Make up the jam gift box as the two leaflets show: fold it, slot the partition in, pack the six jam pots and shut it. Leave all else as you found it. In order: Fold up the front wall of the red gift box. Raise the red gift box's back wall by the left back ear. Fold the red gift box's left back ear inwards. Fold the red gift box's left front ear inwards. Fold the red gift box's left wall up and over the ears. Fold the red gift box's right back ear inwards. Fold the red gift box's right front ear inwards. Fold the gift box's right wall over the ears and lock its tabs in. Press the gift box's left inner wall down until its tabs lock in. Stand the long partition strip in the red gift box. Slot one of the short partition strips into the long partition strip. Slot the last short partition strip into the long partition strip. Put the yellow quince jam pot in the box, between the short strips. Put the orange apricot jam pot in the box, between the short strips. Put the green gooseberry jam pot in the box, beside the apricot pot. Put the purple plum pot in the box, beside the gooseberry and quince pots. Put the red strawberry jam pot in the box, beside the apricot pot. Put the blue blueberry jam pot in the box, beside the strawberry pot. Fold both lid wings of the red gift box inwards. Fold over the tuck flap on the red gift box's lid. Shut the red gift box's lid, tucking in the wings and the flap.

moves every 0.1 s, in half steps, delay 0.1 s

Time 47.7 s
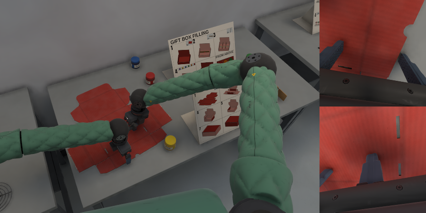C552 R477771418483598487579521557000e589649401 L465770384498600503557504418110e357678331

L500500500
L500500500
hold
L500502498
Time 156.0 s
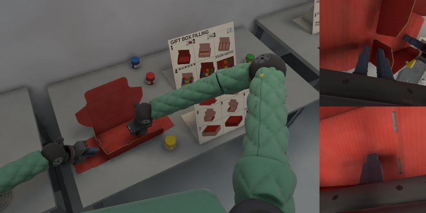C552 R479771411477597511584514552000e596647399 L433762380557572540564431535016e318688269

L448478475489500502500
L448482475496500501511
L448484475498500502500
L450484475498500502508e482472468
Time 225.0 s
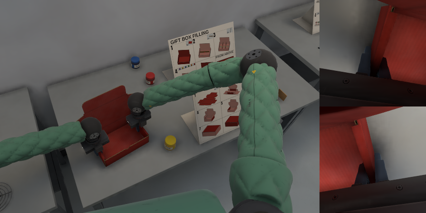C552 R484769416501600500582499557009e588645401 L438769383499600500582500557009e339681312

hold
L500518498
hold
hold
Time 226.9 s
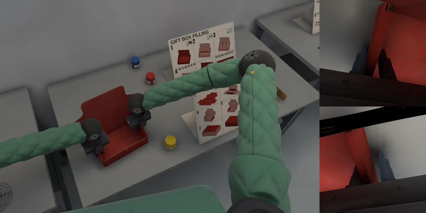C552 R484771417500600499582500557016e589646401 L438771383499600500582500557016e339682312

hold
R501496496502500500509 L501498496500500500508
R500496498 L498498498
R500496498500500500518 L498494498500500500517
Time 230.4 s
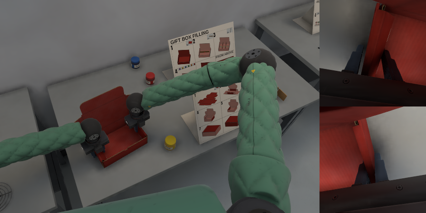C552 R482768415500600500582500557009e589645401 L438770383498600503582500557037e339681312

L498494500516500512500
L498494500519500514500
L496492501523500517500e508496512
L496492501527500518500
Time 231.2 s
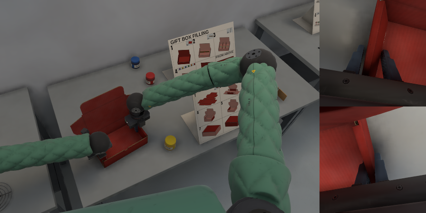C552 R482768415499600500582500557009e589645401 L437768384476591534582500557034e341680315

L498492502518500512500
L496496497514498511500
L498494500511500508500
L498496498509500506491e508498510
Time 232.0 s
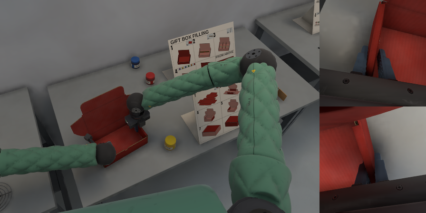C552 R482768415499600500582500557009e589645401 L436766384467582547582500557019e342681316

L495500495500500500492
L495500495500500500495
L495500495500500500495
L495498495500500500491
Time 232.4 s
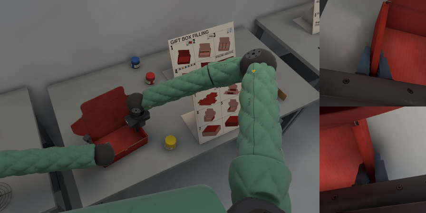C552 R482768415499600500582500557009e589645401 L435767383467582547582500557009e342681315

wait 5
L498502498
L498504498
L498508498
L498510498
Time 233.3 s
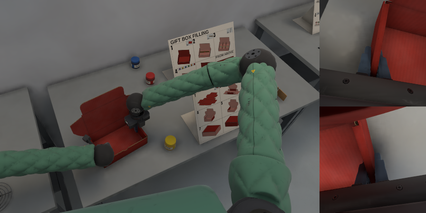C552 R482768415500600500582500557009e588645401 L435767383467582547582500557009e342681315

L498514498
L498516498
L498520498
L498522498
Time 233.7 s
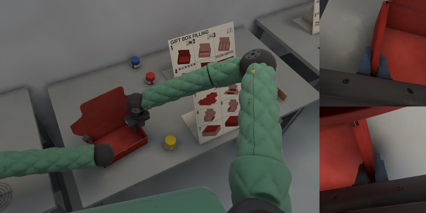C552 R482768415500600500582500557009e588645401 L435767383467582547582500557009e342681315

L498522498
L496522497
L496524497
hold
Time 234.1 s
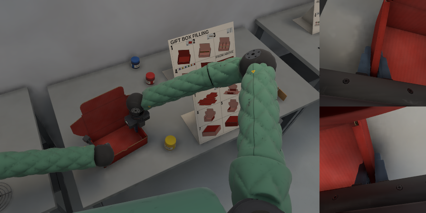C552 R482768415500600500582500557009e588645401 L435768383468582547582500557009e342682315

L496522499
L496520499
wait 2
L496522499
hold
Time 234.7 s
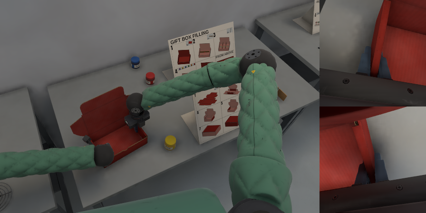C552 R482768415500600500582500557009e588645401 L435768383468583546582500557009e342682315

L496524499
L496524499502498502515
L496524499502500502507
hold
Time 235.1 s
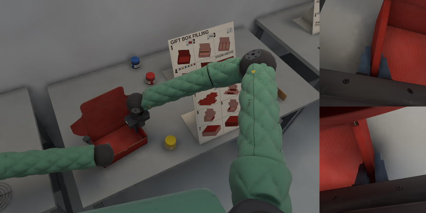C552 R482768415500600500582500557009e588645401 L435769383468583546582500557021e342682315

hold
hold
hold
L493518503507498506511
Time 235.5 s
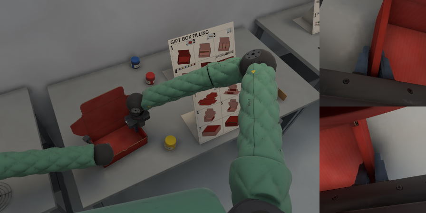C552 R482768415500600500582500557009e588645401 L435769383469584544582500557016e342682314

hold
hold
hold
L494518501507500506503
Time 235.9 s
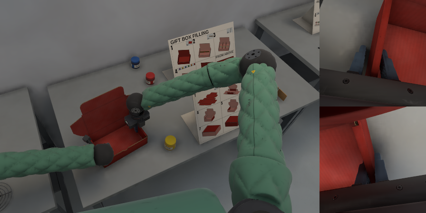C552 R482768415500600500582500557009e588645401 L435769383469584544582500557027e342683314

L494516501
L494512501e509504508
L493508503
L495504503
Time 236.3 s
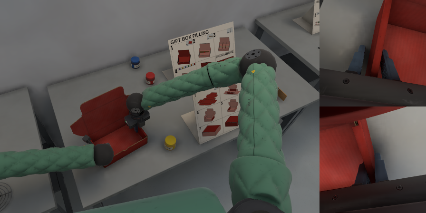C552 R482768415500600500582500557009e588645401 L435769383469584545582500557030e342682315

L496500501
L496496501
L498492502
L498488500
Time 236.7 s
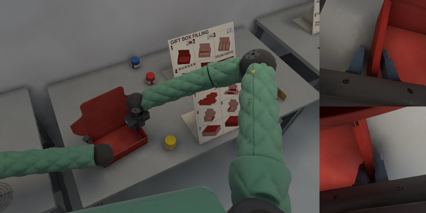C552 R482768415500600500582500557009e588645401 L435768383468583546582500557030e342682315

L498488498
L498488498
hold
L500496498
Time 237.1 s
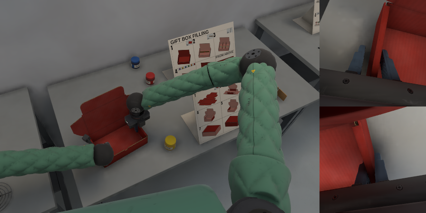C552 R482768415500600500582500557009e589645401 L435766383467582547582500557030e341681315

hold
hold
R498498498500500498521
hold
R498496498
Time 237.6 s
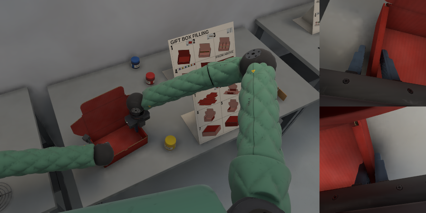C552 R482768415500600500582500557021e588645401 L435766383467582547582500557030e341681315

R498494498
hold
hold
hold
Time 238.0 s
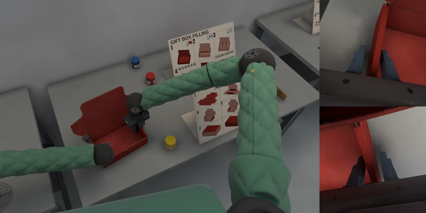C552 R482768415501600500582500557030e588645401 L435766383467582547582500557030e341681315

R498494498 L498494498
R498484498e491496502 L498486498e503486505
R500472498e491482502 L498474498e505472505
R500460498e491470502 L501460496e504464503
R501450496e493464503 L501450496e502460500
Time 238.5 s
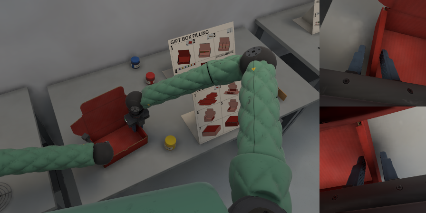C552 R482764415501600500582500557030e588639401 L435762383467582547582500557030e341675315

R499444496e494460501 L501444496e502456502
R498450498e491464502 L498450498e502460502
R498462498e489472502 L498462498e504466503
R500464498e491474502 L498466498e504468501
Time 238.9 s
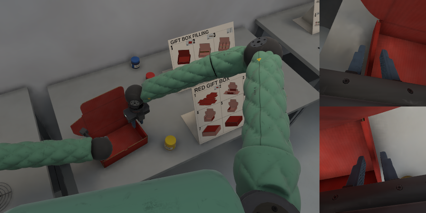C552 R482753415500600500582500557030e589630401 L435752383467582547582500557030e341666315

R500458498e491468502 L500460498e504464501
R500454498e489464502 L500454498e504460503
R499460496e489470504 L501460496e504464503
R498460498e489472502 L499462496e504466503
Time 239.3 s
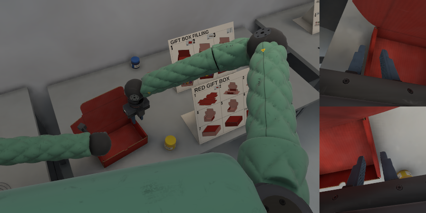C552 R482745415500600500582500557030e589622401 L435743383467582547582500557030e341658315

R498460498e489472502 L498460498e504466503
R498464498e489474502 L498464498e504468501
R498460498e489470502 L498462498e504464501
R500454498e489464502 L498456498e504458503
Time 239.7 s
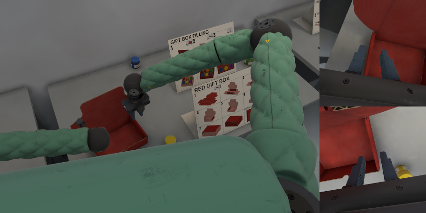C552 R482737415501600500582500557030e589614401 L435736383467582547582500557030e341650315

R501460496e489468504 L500460498e504462503
R499472496e485476503 L501470496e505470503
R498486498
L498496498
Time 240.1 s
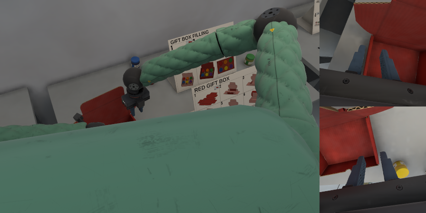C552 R482730415500600500582500557030e588607401 L435729383467582547582500557030e341643315

hold
hold
hold
R501490496 L495492497500504502500
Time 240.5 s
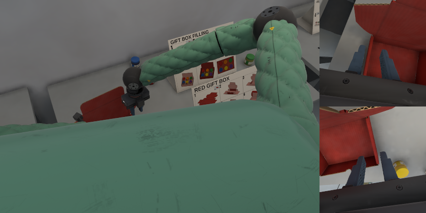C552 R482730415501600500582500557030e588607401 L435729383467582547582500557030e341643315

R501484496 L487488495498508502500
R503478496500502500500 L478482495496512501500
R503474495 L470478498494516501500
R503468495500504500500 L464472498493522503500e470454479
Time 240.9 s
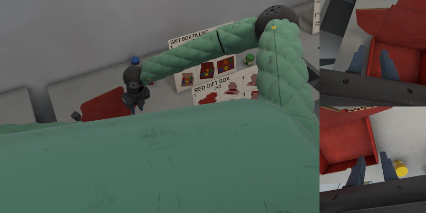C552 R483727415500600500583500556030e590605401 L431727383469583547586502551030e337638312

R506466493 L458468495491526504500
R509460494500504500500 L452462496489530504500
R512456492500506500500 L446464497487534503500
R514450491502506500500 L444468496487536505500e460436459
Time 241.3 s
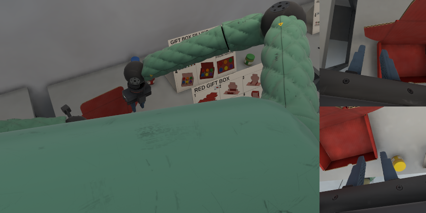C552 R484720414500600500584500554030e594601400 L422720383477585546594508533030e328626304

R517450489500506500500 L440472495487536505500
R517452489500506500500 L442478496489536506500
R521456490500506500500 L442484494487536505500e471452461
R523456488500506500500 L444486496487534503500
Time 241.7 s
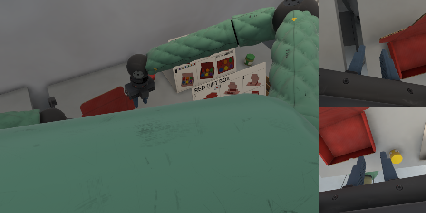C552 R488710412500600500587500550030e601596397 L409715382486589543599514504030e320614294

R525458487500508500500 L444490496487534503500
R530460486500508500500 L444492496487536505500e485458474
R532466486500508500500 L444492494489536506500
R534470485500512500500 L442494494489536506500
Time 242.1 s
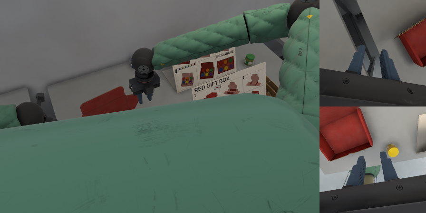C552 R494701410500600500589500545030e608591394 L397713382493593537596516477030e315604285

R538478484500514500500 L442498492487536505500
R540478484500516500500 L442494494487534505500
R543480482500518500500 L442494492487536505500e493486484
R543480480500516500500 L442492492487536505500e492504480
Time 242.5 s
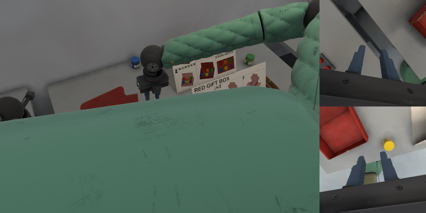C552 R502697407499600500594500534030e618590389 L384713381499596530585516451030e312599279

R545482481500516500500 L442494492487536505500
R545486483498516500500 L442494494487536505500
R540486484500514500500 L442492496489534506500
R543490482500514500500 L442496494487536505500
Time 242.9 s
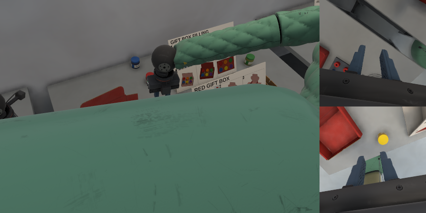C552 R511694403499600500597501523030e628589383 L371712380502598520568513428030e311598273

R545492481500514500500 L442496492487536505500
R545492481500512500500 L440496492489536506500
R543492480500512500500 L442496492489534506500e501512504
R541494482500512500500 L448496493489532506500e501524504
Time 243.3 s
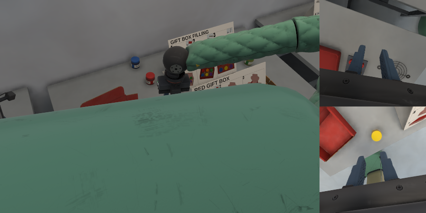C552 R520693400499600500599501513030e637591376 L358712379502599510546508412030e310597271

R536494483500510498500 L452496494489528504500
R530496486500508498500 L460496498491524504500
R523496488500506500500 L467496499493520503500
R519498490500504500500 L476500497495514503500
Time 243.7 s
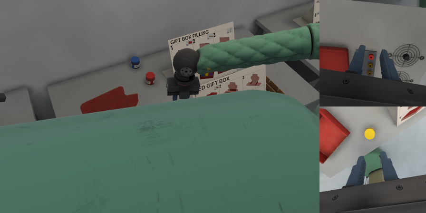C552 R527692397500600501600500506030e644592371 L349711378501600502527502404030e309599270

R514498493500504500500 L482500496497510504500
R509498496
R503498496
L500496498500500500500
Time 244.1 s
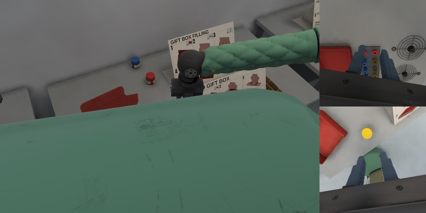C552 R530692396499600501600501504030e646593369 L345712378500600501521501402030e309599270

hold
hold
hold
R502498498
L503496496
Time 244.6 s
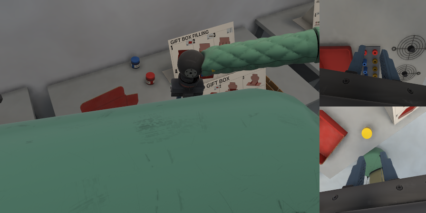C552 R530692396500600501600500504030e646593369 L345712378500600500521500402030e309599270

hold
hold
hold
B500499501
B500496502
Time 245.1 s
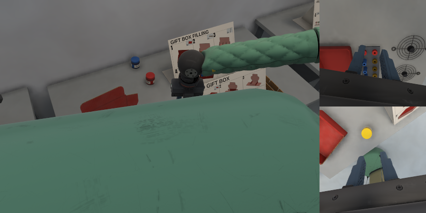C552 R530692396500600501600500504030e646593369 L346712378500600500521501402030e310599270

B500491504
B500486507
B500481510
B500475513
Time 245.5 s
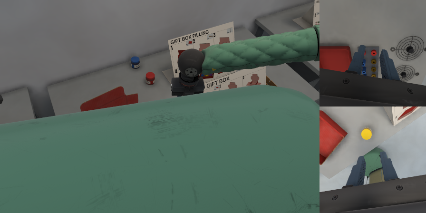C552 R531692398500600501600500506030e648593374 L347712377500600501523501403030e314599268

R506498499 B501471515
B501467516
B501462519
B501460521
